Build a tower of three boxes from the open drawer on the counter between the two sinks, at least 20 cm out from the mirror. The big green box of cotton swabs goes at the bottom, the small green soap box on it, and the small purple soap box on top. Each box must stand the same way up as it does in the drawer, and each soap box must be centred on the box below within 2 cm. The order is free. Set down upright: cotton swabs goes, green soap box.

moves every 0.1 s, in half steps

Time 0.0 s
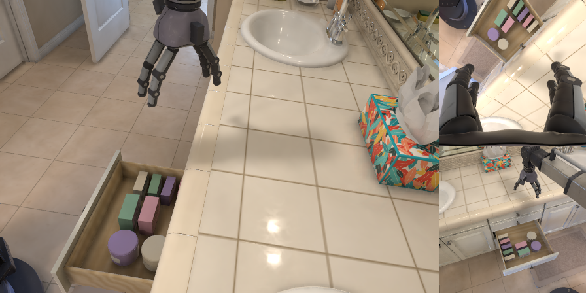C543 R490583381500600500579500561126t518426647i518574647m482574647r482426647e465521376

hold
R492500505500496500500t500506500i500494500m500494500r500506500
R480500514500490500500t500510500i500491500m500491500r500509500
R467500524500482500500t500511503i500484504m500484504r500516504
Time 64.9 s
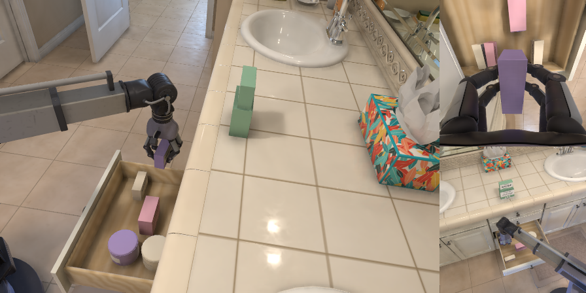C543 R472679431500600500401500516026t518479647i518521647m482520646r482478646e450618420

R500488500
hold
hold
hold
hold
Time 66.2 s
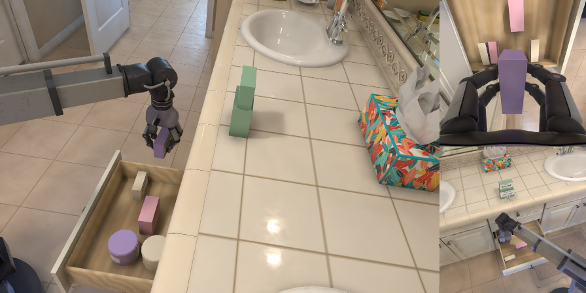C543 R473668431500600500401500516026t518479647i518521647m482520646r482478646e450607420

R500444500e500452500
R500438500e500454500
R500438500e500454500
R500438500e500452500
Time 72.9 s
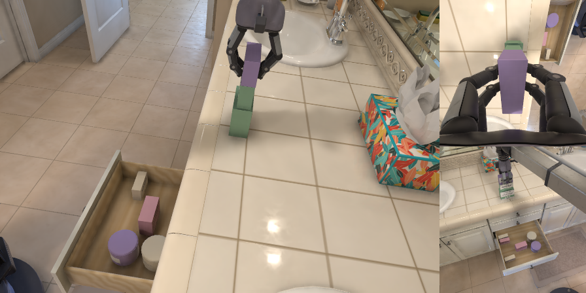C543 R525581402500600500400500510026t518479646i518521647m482520646r482478646e501520395

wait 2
Rt500508497i500488496m500489496r500511496
Rt500501500i500499500m500499500r500501500
Rt500499500i500501500m500501500r500499500
Rt500499500i500501500m500501500r500499500
Rt500498500i500502500m500502500r500498500
Rt500498500i500502500m500502500r500498500
Rt500492500i500508500m500509500r500492500
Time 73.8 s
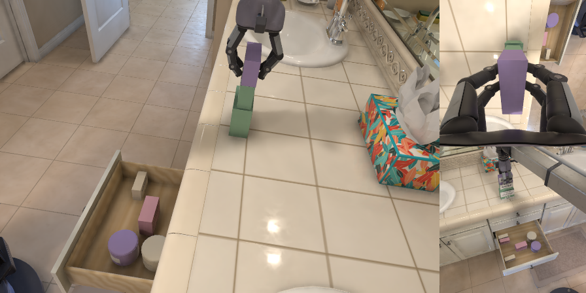C543 R525581402500600500400500510034t518475647i518525647m482524647r482474647e501520395

Rt500487500i500513500m500513500r500487500
Rt500484500i500516499m500517500r500484500
Rr500489500
hold
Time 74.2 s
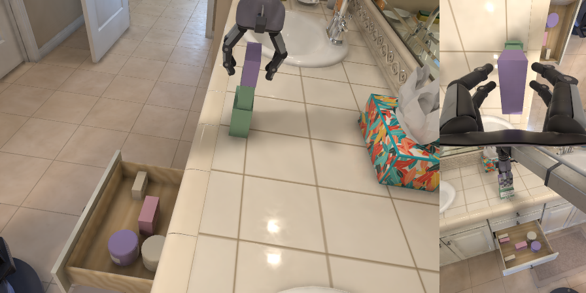C543 R525581402500600500400500510066t518459647i518541647m482541647r482459647e501520395

Ri500503500m500503500
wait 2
R502500513
R504500535
R508502563
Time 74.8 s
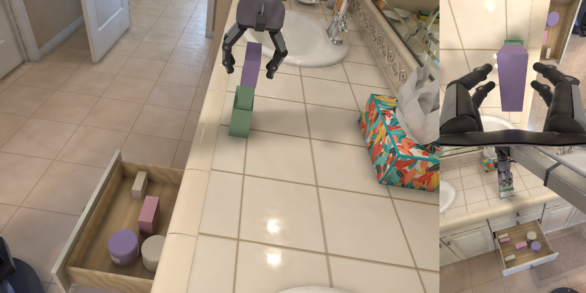C543 R525581403500600500400500510069t518458647i518543647m482542647r482458647e501520398

R510502583
R499500598
R479498601
R448498590500498500500
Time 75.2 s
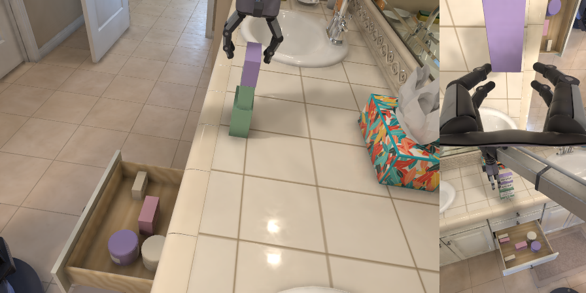C543 R525581423500600500400500510069t518458647i518543647m482542647r482458647e501520415

R420500571
R409500550
R415500533
R435500522
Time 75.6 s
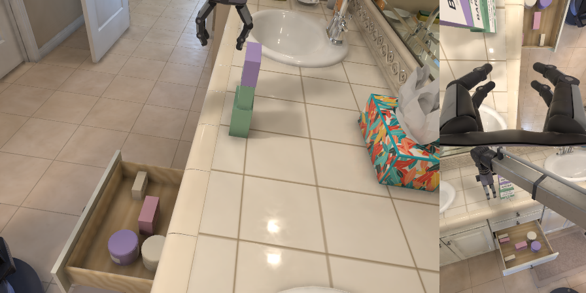C543 R508581435501600500400501509069t518458647i518543647m482542647r482458647e485520425

R455500513
R474500508
hold
hold
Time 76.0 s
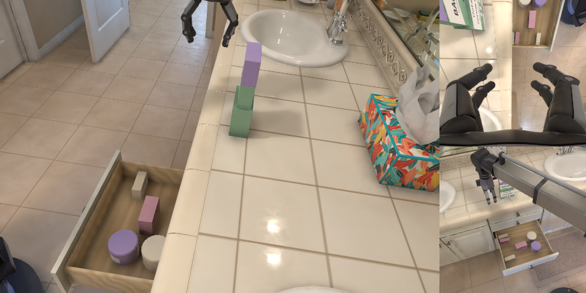C543 R502581437500600500400500509069t518458647i518543647m482542647r482458647e479520426

hold
hold
R500500500
hold
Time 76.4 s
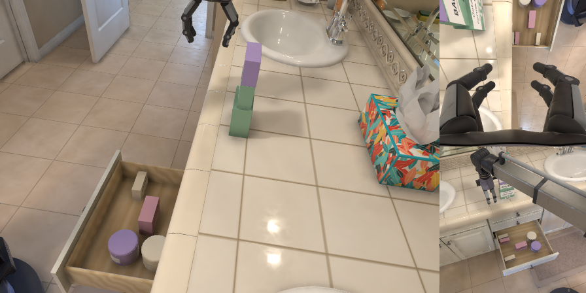C543 R502581437500600500400500509069t518458647i518543647m482542647r482458647e479520426

hold
hold
hold
hold
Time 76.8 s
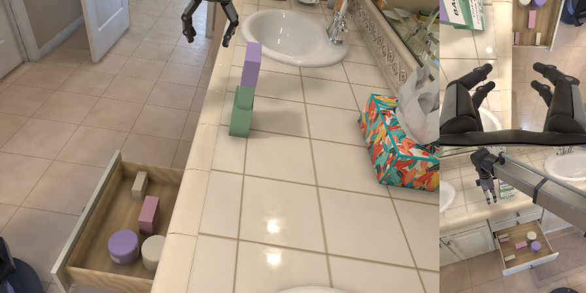C543 R502581437500600500400500509069t518458647i518543647m482542647r482458647e479520426

done
